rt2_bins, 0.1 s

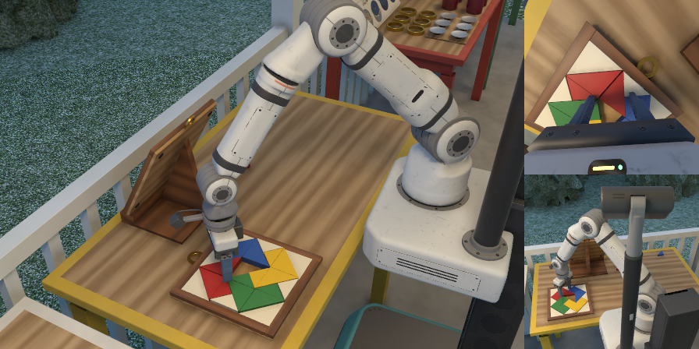R 428 355 40, 0 0 -100, 67 -74 0, 64. Base. Camera -35 1140 960, 34 -73 -60, -91 -42 -1

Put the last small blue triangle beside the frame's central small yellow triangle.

0 128 128 129 128 128 128 107 128 128 128
